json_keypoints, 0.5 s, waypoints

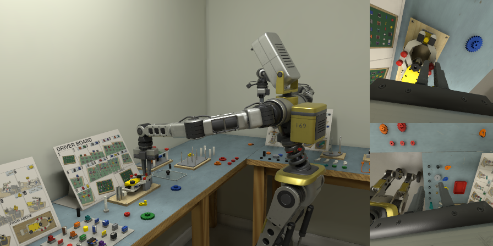R 352 -352 321, 0 0 -100, 38 -92 0, 33. L 529 465 94, 0 0 -100, -94 -34 0, 13. Base. Camera -621 1531 629, 64 -75 -19, -77 -64 -2
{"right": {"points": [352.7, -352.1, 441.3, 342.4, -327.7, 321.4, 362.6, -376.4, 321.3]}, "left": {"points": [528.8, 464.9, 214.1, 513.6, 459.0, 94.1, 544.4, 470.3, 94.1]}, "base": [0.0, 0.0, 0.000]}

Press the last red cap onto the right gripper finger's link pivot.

{"right": {"points": [352.9, -351.9, 441.6, 342.6, -327.5, 321.6, 362.9, -376.2, 321.6]}, "left": {"points": [525.3, 463.6, 207.7, 516.1, 459.8, 87.7, 534.8, 466.7, 87.7]}, "base": [0.1, -0.1, 0.000]}
